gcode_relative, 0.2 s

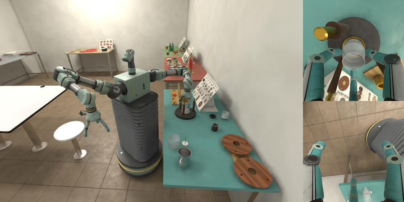R 172 -471 219, 0 0 -100, 0 100 0, 142, tips 0 -82 147, 71 41 147, -71 41 147. L 383 337 107, 1 0 -100, -89 -46 -1, 66, tips 0 41 146, 36 -20 146, -36 -20 146. Base. Camera 981 -751 867, -61 62 -50, 73 68 -4

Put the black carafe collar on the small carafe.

T2 G91 G1 X0.4 Y0.0 Z25.2 A0.0 B0.1 C0.5 S66.6
